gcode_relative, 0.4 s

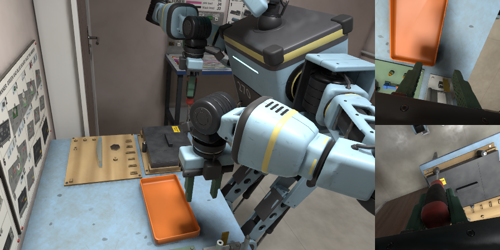R 304 -81 1044, 2 0 -100, 18 98 1, 29. L 392 321 959, 0 0 -100, -100 2 0, 50. Base. Camera 599 758 1399, -30 -82 -48, -95 29 9

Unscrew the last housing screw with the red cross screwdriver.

T1 G91 G1 X-1.4 Y1.2 Z0.1 A-0.2 B-0.2 C50.0 S0.1
